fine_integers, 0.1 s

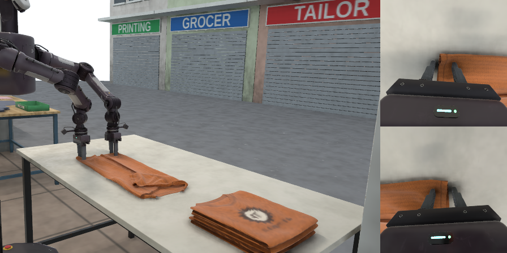R 347 128 17, 5 -7 -100, -54 84 -8, 42. L 504 224 14, 5 -7 -100, 55 -83 8, 42. Base. Camera 695 -1699 524, 12 98 -18, 99 -12 5
34718,12757,1676,-8844,29792,-1208,4170,50352,22406,1448,29373,8753,375,4169,0,0,0

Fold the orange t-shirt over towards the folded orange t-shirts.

34712,12798,1407,-8847,29792,-1204,4169,50356,22430,1206,29382,8753,353,4175,1,-1,0
